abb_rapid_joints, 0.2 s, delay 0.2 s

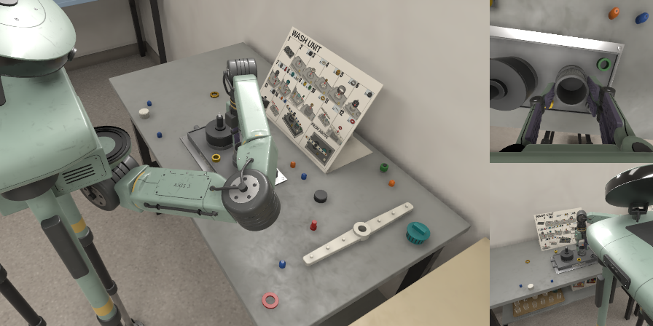R joints 59 102 -71 124 -70 98 62, 599 37 89, 1 0 -100, 12 -99 0, 54. Torso joints 615. Base. Camera 189 -690 824, 36 63 -69, 87 -50 0
MoveAbsJ [58.6,101.9,-71.3,123.6,-69.8,98.3,61.8], vmax, fine, tool0;
g_MoveTo 54.0;
Set_torso [615.5];
Set_base [0.0,0.0,0.0];

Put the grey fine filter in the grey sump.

MoveAbsJ [58.8,101.0,-73.0,124.7,-71.5,97.2,62.0], vmax, fine, tool0;
g_MoveTo 46.3;
Set_base [-0.2,0.1,0.0];
